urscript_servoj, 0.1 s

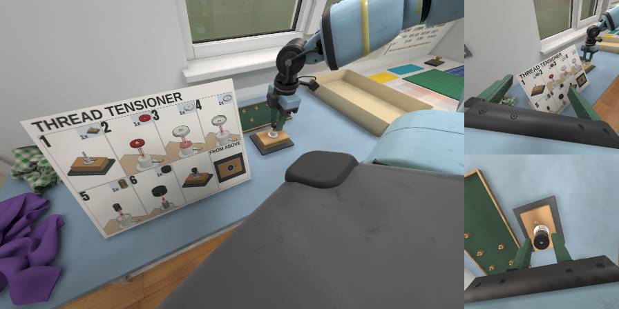R joints 17 126 -4 113 -63 58 133, 424 -460 852, -1 0 -100, -92 40 1, 39. L joints 90 56 -15 143 -97 65 3, 422 147 1109, 58 -76 -28, -79 -47 -38, 110. Torso joints 304. Base. Head -42 50. Camera 203 -52 1200, 48 -43 -77, -67 -74 0
servoj([0.2936, 2.1934, -0.0697, 1.9764, -1.1063, 1.0128, 2.3255]) # right
rq_move(165) # right
servoj([1.5633, 0.9850, -0.2611, 2.5005, -1.6874, 1.1281, 0.0574]) # left
rq_move(0) # left
set_torso([0.304])
set_base([0.000, 0.000, 0.0000])
set_head([-0.7340, 0.8710])

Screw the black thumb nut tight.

servoj([0.3308, 2.2021, -0.0706, 1.9722, -1.0807, 1.0457, 2.3112]) # right
set_head([-0.7319, 0.8716])
